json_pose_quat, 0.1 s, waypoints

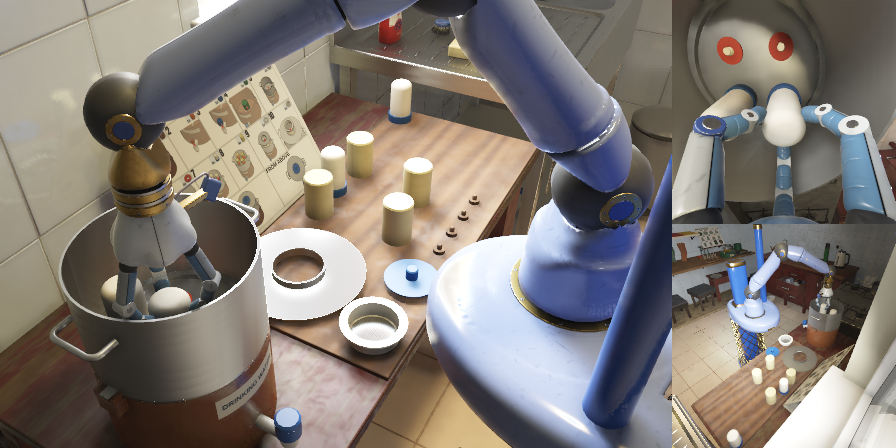R 370 415 262, 0 2 -100, -93 38 1, 44, tips 0 -31 146, 27 15 146, -25 14 146. Base. Camera -144 671 805, 54 -57 -62, -73 -68 -1
{"arm": {"position": [0.370, 0.415, 0.262], "rotation": [0.002, -0.559, 0.829, 0.008], "gripper": 0.044, "thumb": [0.000, -0.031, 0.146], "index": [0.027, 0.015, 0.146], "middle": [-0.025, 0.014, 0.146]}, "base": [0.000, 0.000, 0.000]}

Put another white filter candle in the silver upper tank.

{"arm": {"position": [0.370, 0.415, 0.258], "gripper": 0.029, "thumb": [0.000, -0.021, 0.143], "index": [0.013, 0.006, 0.141], "middle": [-0.013, 0.007, 0.141]}}
